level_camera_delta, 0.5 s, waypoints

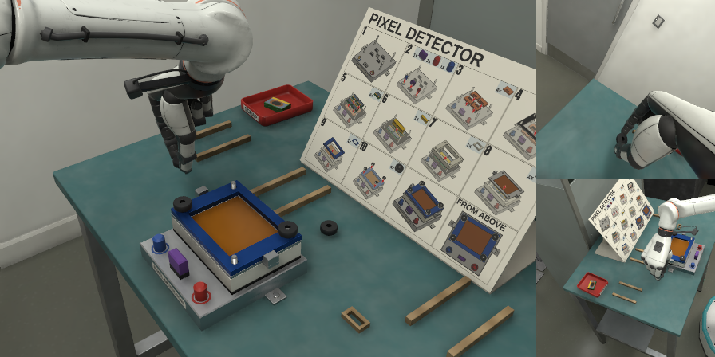R -157 531 796, 0 100 0, -50 0 86, 9, tips 22 45 177, 22 87 178, 10 63 90, -14 59 81, -31 59 73. Base. Camera 611, -1 59 81, 100 2 0

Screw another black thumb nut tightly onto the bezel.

R523457478500500500491t501510498i502491498m500501500r500502499l500501500 B500500500
